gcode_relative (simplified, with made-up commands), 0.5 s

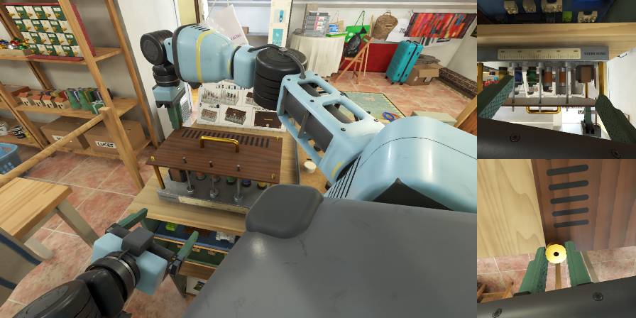R 635 -412 1012, 0 0 -100, -49 87 0, 25. L 411 -170 954, 33 -83 -45, 94 26 20, 110. Base. Head -55 40. Camera 161 -70 1324, 44 -63 -64, -82 -57 0

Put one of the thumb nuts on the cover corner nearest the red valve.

T1 G91 G1 X0.7 Y0.6 Z-3.6 A0.0 B0.0 C0.0 S18.6
